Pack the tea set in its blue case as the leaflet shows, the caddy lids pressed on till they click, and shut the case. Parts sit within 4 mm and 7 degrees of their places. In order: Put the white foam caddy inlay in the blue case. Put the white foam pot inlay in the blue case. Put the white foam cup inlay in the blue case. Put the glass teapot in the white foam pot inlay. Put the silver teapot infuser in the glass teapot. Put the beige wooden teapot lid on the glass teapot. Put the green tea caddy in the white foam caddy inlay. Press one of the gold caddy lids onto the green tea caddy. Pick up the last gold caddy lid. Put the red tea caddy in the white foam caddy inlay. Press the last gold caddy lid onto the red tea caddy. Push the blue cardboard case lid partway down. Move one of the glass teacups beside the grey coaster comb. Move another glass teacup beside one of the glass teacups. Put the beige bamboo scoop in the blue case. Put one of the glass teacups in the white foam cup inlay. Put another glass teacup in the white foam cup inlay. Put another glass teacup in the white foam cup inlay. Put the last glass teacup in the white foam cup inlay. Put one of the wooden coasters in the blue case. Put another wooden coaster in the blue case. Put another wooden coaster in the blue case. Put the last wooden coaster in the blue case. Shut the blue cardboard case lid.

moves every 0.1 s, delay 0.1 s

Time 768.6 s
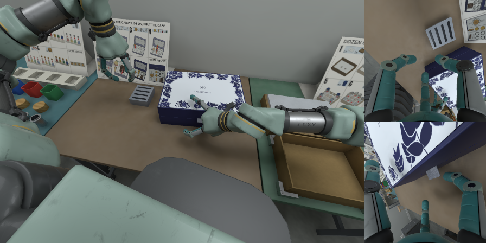C552 R516611331450570550515564425117t500401638i543525647m456526647e613560283 L449580363501600508511492599053t500536647i529483647m471483647e392541320 E522552

R531468479500501499500 L497494497m486492499
R533469481500502499500 L496494498
R535471482500503498500 L496494497t500502500
R537473483499504497500 L496494497
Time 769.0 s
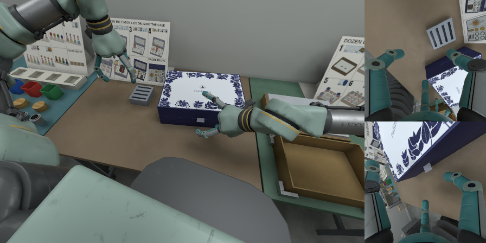C552 R526601324451571551514564425117t500401638i543525647m456526647e622550274 L447578363501600508511492599098t500557646i549472646m451472646e391541320 E522552

R538474483499505496500e523472467 L497493497
R539475483499505496500 L497493497
R539475484500505496500 L496494497
R539475485500505496500 L496495497
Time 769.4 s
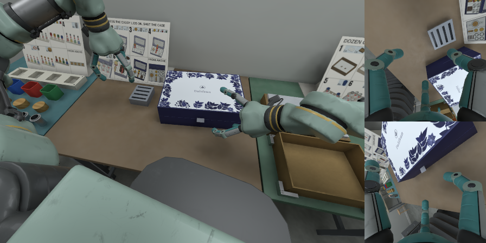C552 R539592319456573553513563424117t500401638i543525647m456526647e630542263 L446577362501600508511492599100t500558646i550471646m450471646e390540319 E522552

R538475485500505496500e517478461 L496494497
R538475485500506496500 L497494497
R538475485500506496500 L497493497
R538475484499505496500 L497494497
